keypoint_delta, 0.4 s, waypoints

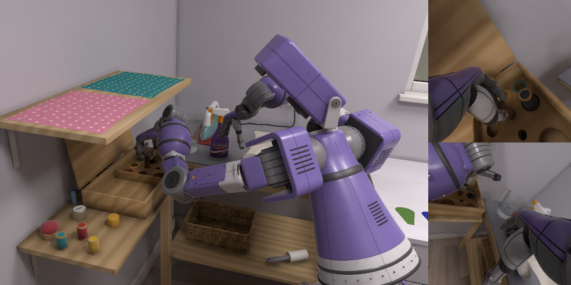R 91 493 1174, 0 100 0, -58 0 81, 96, tips 15 -12 123, 21 106 124, 4 106 125, -13 107 122. L -227 606 1240, -7 100 2, 96 7 -27, 13, tips 15 -32 124, 24 -61 125, 7 -60 125, -10 -43 55. Base. Camera 676, 2 40 92, 100 -6 0

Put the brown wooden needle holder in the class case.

L500506500487500504512501497t501490497i499506498m500503499r500501501 B500500500
